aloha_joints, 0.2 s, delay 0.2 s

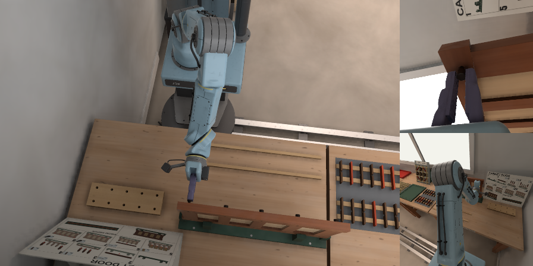R joints -25 42 -17 118 35 -77 -62, 687 96 252, 100 0 -3, -3 -1 -100, 11. Torso joints 592. Base. Camera 940 180 1287, -40 -8 -91, -14 99 -2
[-0.445, 0.732, -0.297, 2.065, 0.614, -1.344, -1.089, 0.16, 0.592, 0.000, 0.000, 0.000]

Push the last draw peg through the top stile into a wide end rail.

[-0.441, 0.723, -0.302, 2.037, 0.570, -1.252, -1.122, 0.00, 0.592, 0.000, 0.000, 0.000]
